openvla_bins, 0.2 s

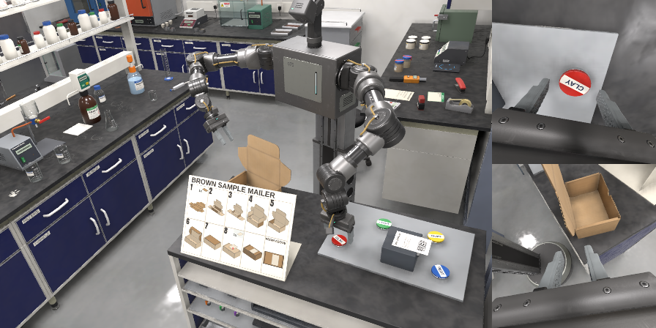R -87 -110 1887, 54 84 -7, -73 42 -54, 36. L 343 262 1496, 22 72 65, -77 -28 57, 79. Base. Camera 1995, -9 -84 -54

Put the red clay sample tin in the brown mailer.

128 128 128 128 128 128 83 129 137 133 127 127 129 172 128 128 128
